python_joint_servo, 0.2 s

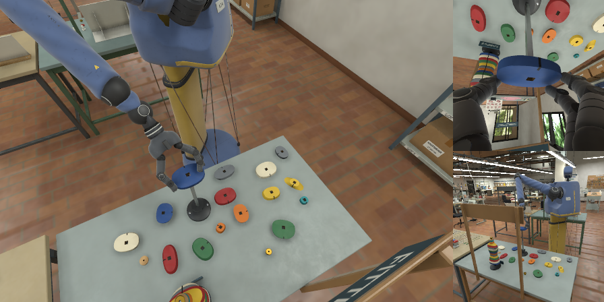R joints 56 142 -107 137 -1 -15 12, 226 -762 371, 61 -30 -74, 52 85 7, 100, tips 0 -65 177, 15 70 178, -15 45 178. Torso joints 895. Base. Camera 476 -1096 1076, -16 55 -82, 96 27 -1
arm.servo_j([0.974, 2.475, -1.874, 2.393, -0.015, -0.265, 0.207])
arm.gripper.move(0.100)
arm.move_thumb(0.000, -0.065, 0.177)
arm.move_index(0.015, 0.070, 0.178)
arm.move_middle(-0.015, 0.045, 0.178)
torso.move(0.895)
base.move(0.000, 0.000, 0.000)

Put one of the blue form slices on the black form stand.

arm.servo_j([0.983, 2.460, -1.896, 2.388, -0.007, -0.277, 0.195])
arm.gripper.move(0.085)
arm.move_thumb(0.000, -0.048, 0.177)
arm.move_index(0.015, 0.048, 0.179)
arm.move_middle(-0.015, 0.046, 0.178)
